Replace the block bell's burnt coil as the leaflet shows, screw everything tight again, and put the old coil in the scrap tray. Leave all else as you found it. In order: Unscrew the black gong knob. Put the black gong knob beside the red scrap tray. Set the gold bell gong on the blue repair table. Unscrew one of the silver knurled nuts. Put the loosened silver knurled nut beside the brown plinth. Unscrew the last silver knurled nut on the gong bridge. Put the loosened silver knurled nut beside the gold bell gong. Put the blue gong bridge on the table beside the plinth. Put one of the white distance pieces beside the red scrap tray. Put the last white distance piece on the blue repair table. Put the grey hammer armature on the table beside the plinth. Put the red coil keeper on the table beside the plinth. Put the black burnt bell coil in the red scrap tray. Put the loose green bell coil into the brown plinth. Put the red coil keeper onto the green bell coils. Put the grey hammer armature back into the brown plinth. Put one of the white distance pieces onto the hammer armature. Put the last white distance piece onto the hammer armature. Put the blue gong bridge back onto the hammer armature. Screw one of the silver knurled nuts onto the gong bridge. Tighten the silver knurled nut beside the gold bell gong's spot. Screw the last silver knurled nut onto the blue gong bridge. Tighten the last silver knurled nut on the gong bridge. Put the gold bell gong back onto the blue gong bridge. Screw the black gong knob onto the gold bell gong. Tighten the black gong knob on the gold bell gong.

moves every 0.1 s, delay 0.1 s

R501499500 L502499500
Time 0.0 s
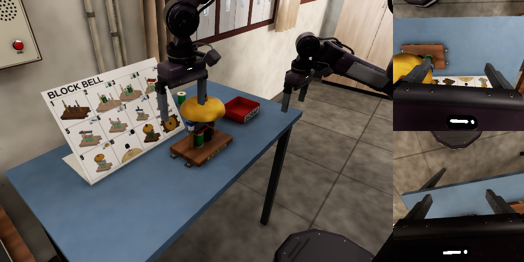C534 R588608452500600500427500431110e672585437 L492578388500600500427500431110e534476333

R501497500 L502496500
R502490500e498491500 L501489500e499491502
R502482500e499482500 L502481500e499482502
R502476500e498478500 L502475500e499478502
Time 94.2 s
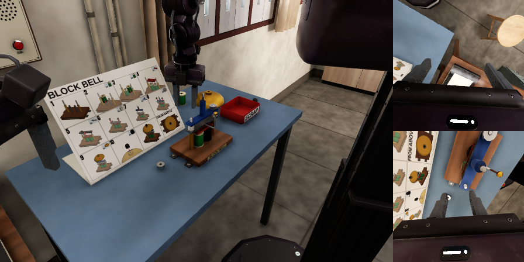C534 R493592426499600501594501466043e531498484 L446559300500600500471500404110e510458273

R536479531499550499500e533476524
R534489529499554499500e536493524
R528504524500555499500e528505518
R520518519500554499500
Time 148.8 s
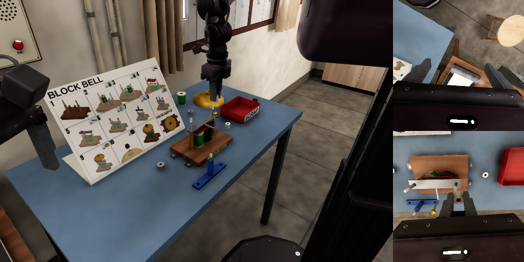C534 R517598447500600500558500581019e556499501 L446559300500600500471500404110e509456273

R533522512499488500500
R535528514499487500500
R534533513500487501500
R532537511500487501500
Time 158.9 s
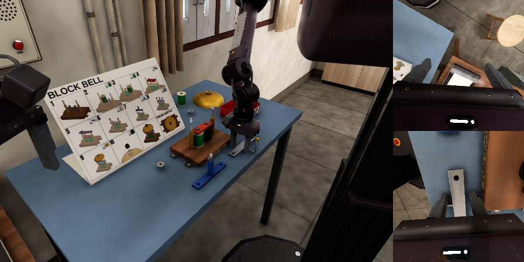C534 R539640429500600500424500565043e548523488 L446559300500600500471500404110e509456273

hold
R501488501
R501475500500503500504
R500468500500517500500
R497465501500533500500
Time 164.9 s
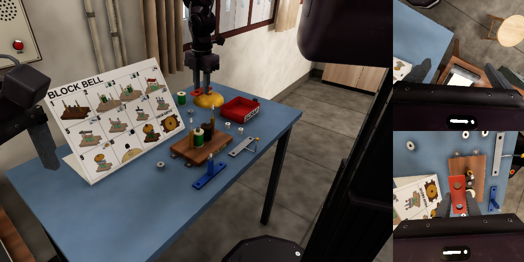C534 R504593450500600500576500435029e553499499 L446559300500600500471500404110e509456273

R498535537
R499537533e503508500
R500539529
R499542525
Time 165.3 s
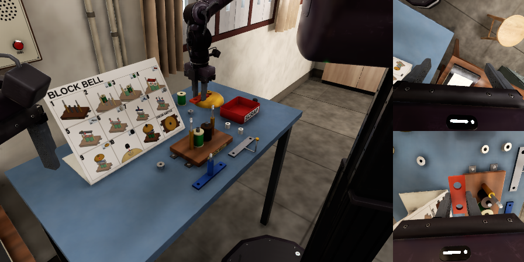C534 R503609466501600500576499435029e557503501 L446559300500600500471500404110e509456273

R499545522
R499544516
R498540510
R499529504
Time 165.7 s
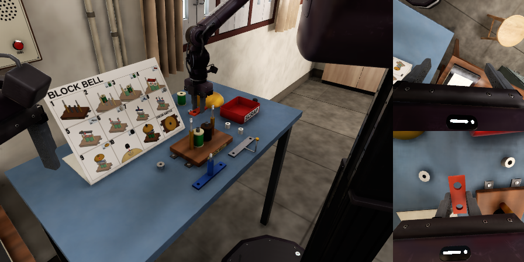C534 R502629476501600500576499435029e555511498 L446559300500600500471500404110e509457273

R500518500
R501511499
R502508500500500500518
R501504500
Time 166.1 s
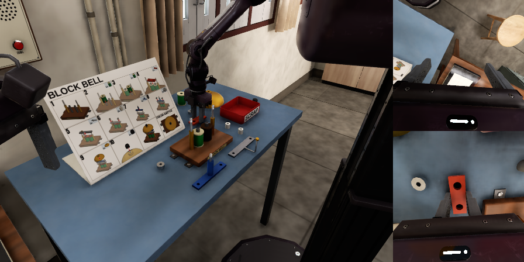C534 R501639477500600500576500435029e552517494 L446559300500600500471500404110e509457273

R501501500
hold
hold
hold
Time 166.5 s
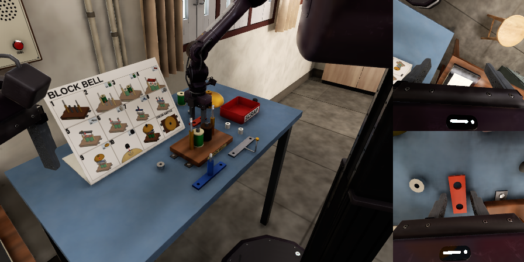C534 R501640477500600500576500435047e552518494 L446559300500600500471500404110e509457273

hold
R501489500500500500511e499492502
R501477499e503484507
R501463496
R503455491
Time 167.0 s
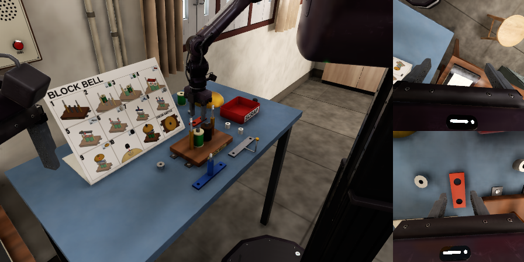C534 R501633476500600500576500435055e553514495 L446559300500600500471500404110e509456273

R503452484
R506455479
R507458473500500500500
R509463469e498486502
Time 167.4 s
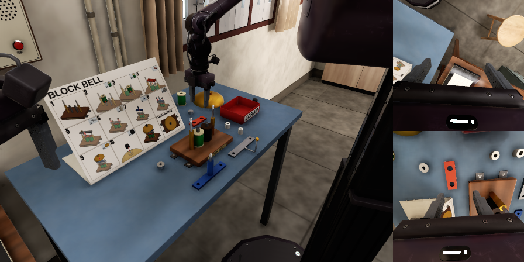C534 R503613469500600500576500435058e558506500 L446559300500600500471500404110e509456273

R509470468
R508476469
R508481465
R509486461
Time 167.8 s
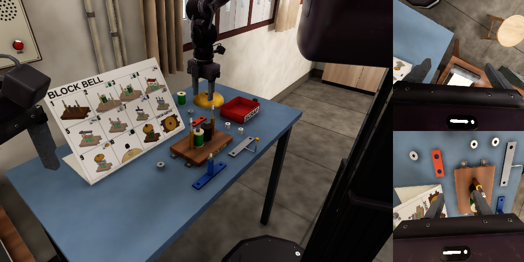C534 R506600455500600500576500435058e557501501 L446559300500600500471500404110e509456273

R508503465
R505521472
R503535482
R503542491e489520488
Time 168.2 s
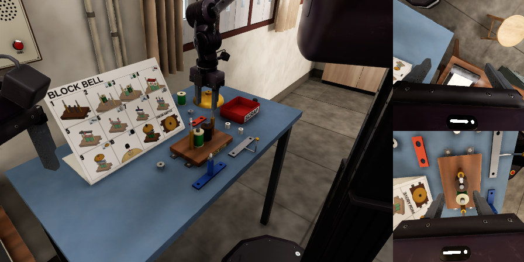C534 R508605440500600500576500435058e549505496 L446559300500600500471500404110e509456273

R502536497e493515491
R501524500
R502512501
hold
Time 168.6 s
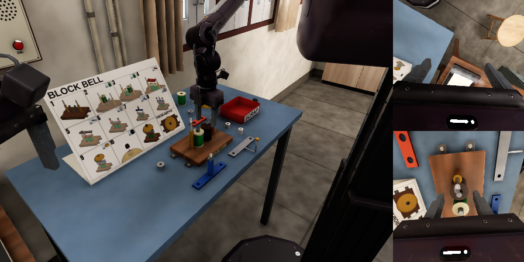C534 R509618439500600500576500435058e546512492 L446559300500600500471500404110e509456273

hold
hold
R500506501
R501513501
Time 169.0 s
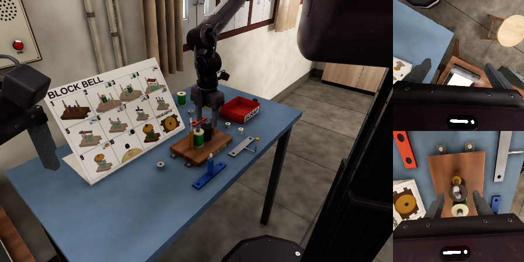C534 R509619439500600500576500435058e546513492 L446559300500600500471500404110e509456273

R502513501
R502508501
R501504501
hold
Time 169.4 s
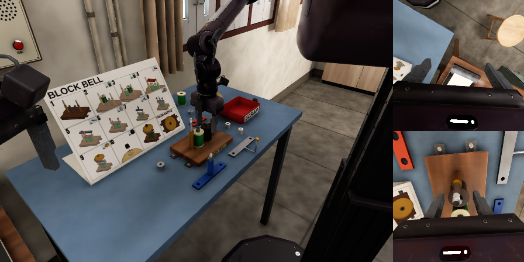C534 R509624439500600500576500435058e546515491 L446559300500600500471500404110e509456273

hold
R502499500500500500473
hold
hold
hold
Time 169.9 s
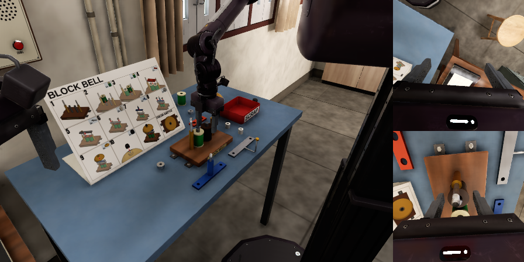C534 R509624439500600500576500435057e546515491 L446559300500600500471500404110e509456273

hold
hold
R501498501
R501491501
R501482501
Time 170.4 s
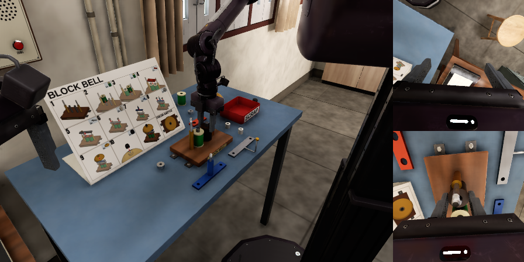C534 R509624439500600500576500435040e546515491 L446559300500600500471500404110e509456273

R501477501
R501476501
R501475501
R501475502e500486505
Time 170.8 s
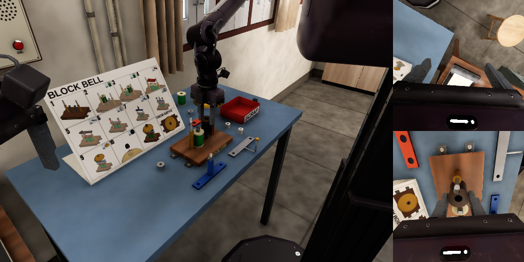C534 R509615439500600500576500435040e547511493 L446559300500600500471500404110e509456273

R501478502
R502483501
R502490501
R501496501
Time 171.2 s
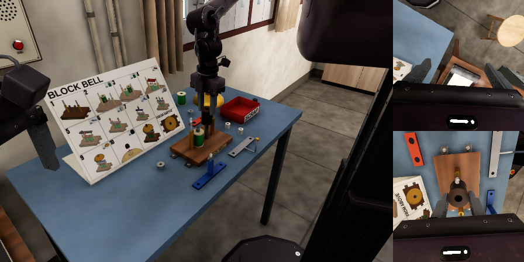C534 R509606439500600500576500435040e548507495 L446559300500600500471500404110e509456273

hold
hold
R501486500
R501471500
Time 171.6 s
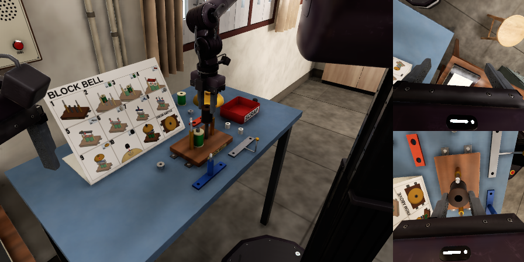C534 R509606440500600500576500435040e547506495 L446559300500600500471500404110e509456273

R501458500e500476505
R502452502e501472505
R505457507
R510470513
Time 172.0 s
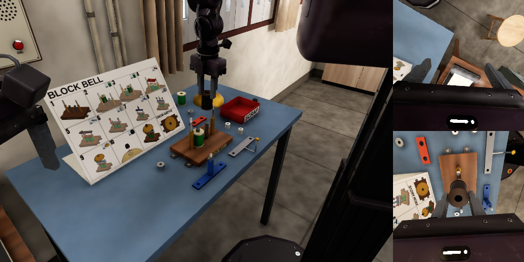C534 R509589440500600500576500435040e549498497 L446559300500600500471500404110e509456273

R517490522
R522507531
R526519536
R528523537
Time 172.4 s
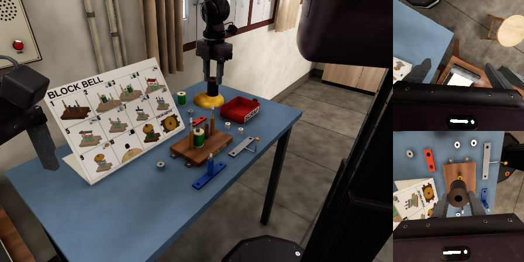C534 R515584449500600500576500435040e560495503 L446559300500600500471500404110e509456273

R528524537
R527524538
R527525538
R527525538
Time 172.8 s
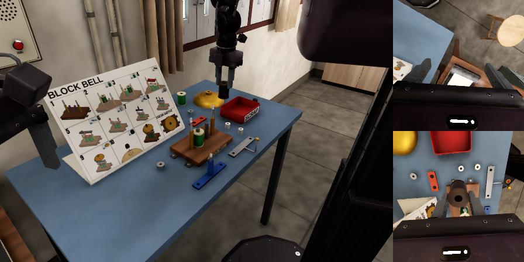C534 R527595465500600500576500435040e580497507 L446559300500600500471500404110e509456273

R528525537
R527525537
R527524536
R525522535
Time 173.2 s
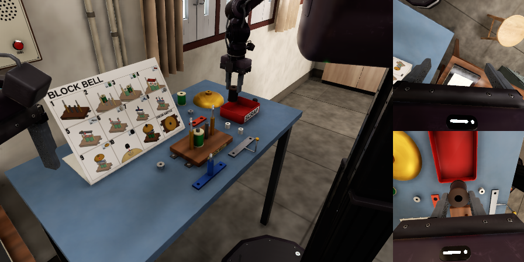C534 R538607482500600500576500435040e595496506 L446559300500600500471500404110e509456273

R521518527
R516512519
R509505509
hold
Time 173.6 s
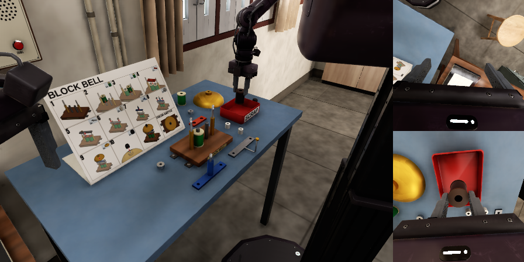C534 R547615495500600500576500435040e601495505 L446559301500600500471500404110e509456274

hold
hold
hold
hold
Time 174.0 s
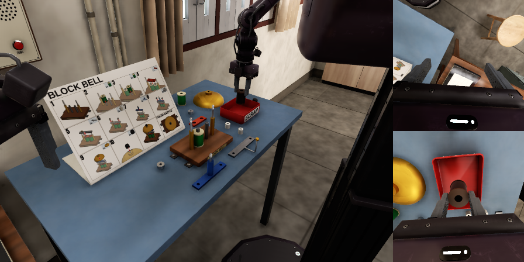C534 R548616495500600500576500435040e602495505 L446559300500600500471500404110e509456274

R500499498
hold
hold
hold
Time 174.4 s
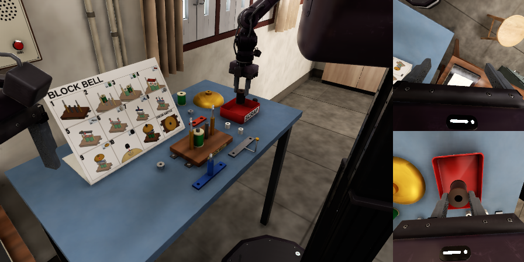C534 R548616495500600500576500435040e601495505 L446559300500600500471500404110e509456274

R501510500
R502522500
R501526499
R499523499e479507503
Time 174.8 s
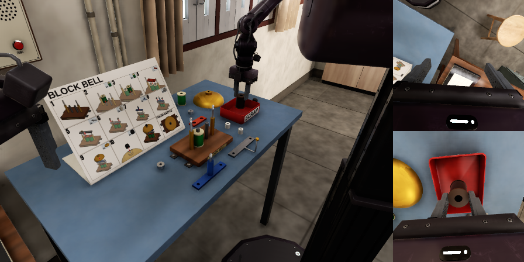C534 R548622495500600500576500435040e598497506 L446559300500600500471500404110e509456274

R500517499e483507501
R499510500500500501518e490506500
R503505498500500500500
hold
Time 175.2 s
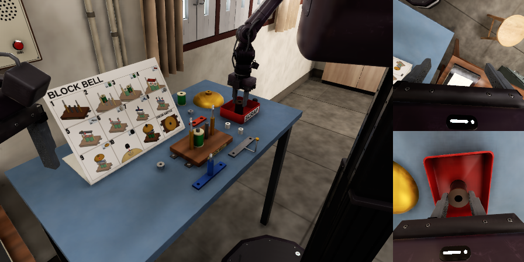C534 R547629495500600500576500435040e592500506 L446559300500600500471500404110e509456274

hold
hold
R500500500
hold
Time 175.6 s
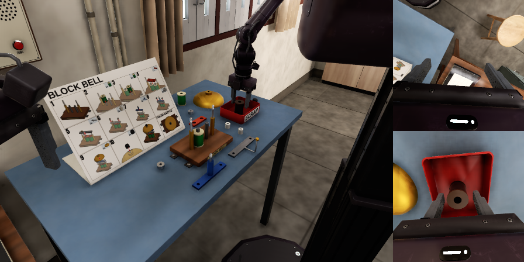C534 R547630495500600500576500435058e592500506 L446559300500600500471500404110e509456274

hold
hold
R501486500
R499472501
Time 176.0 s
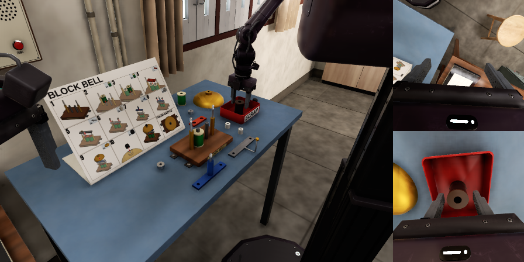C534 R547629494500600500576500435058e591500506 L446559300500600500471500404110e509456274

R497468503
R491472504
R477481508
R463490514
